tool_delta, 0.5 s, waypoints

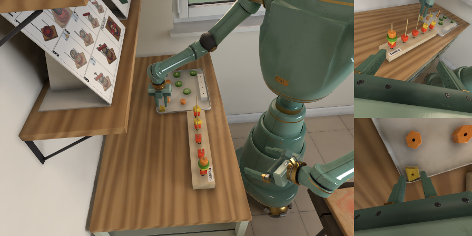R -138 910 983, 0 100 0, 100 0 -8, 33. L 232 747 502, -61 45 65, 73 0 68, 110. Camera 1719, -5 72 69, 100 6 0

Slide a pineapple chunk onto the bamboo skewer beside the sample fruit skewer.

R501501522500500500500 L500500500
